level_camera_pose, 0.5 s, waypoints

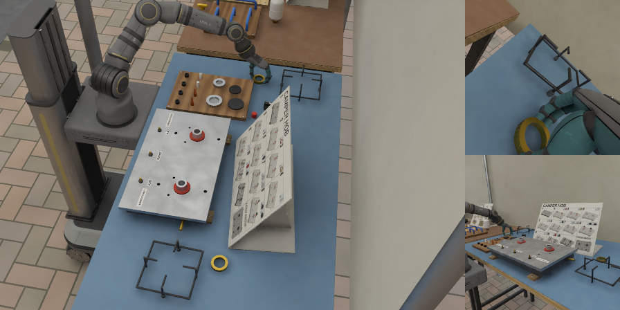R 140 1233 1459, 0 100 0, 91 0 -41, 39, tips 13 11 105, 20 63 105, 6 63 105. Base. Camera 1229, 2 76 65, 100 -3 0
R535808615500600500591500459039t500500500i500500500m500500500 B500500500

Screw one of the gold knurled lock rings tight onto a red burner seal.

R535804615500600500591500459025t502526495i498487498m500487497
